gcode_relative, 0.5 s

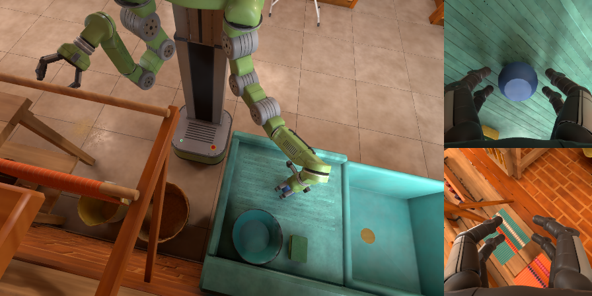R 427 -382 346, 81 -47 -34, 4 64 -77, 50, tips 18 -33 147, 18 33 147, -18 33 147, -18 -33 147. L 505 551 31, -1 -1 -100, -64 77 0, 91, tips 18 54 146, 18 -54 146, -18 -54 146, -18 54 146. Camera 790 251 938, -40 -4 -91, -21 98 6

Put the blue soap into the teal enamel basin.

T1 G91 G1 X0.0 Y0.0 Z0.0 A0.0 B0.0 C0.0 S50.0
T2 G91 G1 X0.0 Y-0.2 Z-2.0 A0.2 B-0.1 C0.2 S70.7
T2 M100 (thumb) 0.0 -12.8 0.2
T2 M100 (index) 0.0 12.4 0.0
T2 M100 (middle) 0.0 12.3 0.0
T2 M100 (ring) 0.0 -11.8 0.2
